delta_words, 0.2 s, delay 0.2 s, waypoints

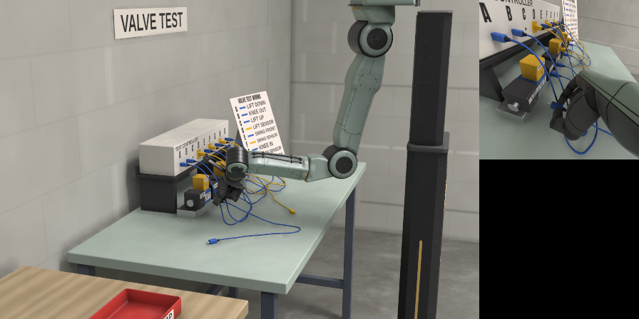R -76 693 2126, -41 90 16, 37 0 93, 1, tips 24 41 129, 24 68 131, 8 54 76, -14 52 67. Base. Camera 748, 0 24 97, 100 1 0

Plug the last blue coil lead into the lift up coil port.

R left 16 down 10 away 8 tipaway 0 close 1t502520489i504482489m500499500r500499501 B500500500
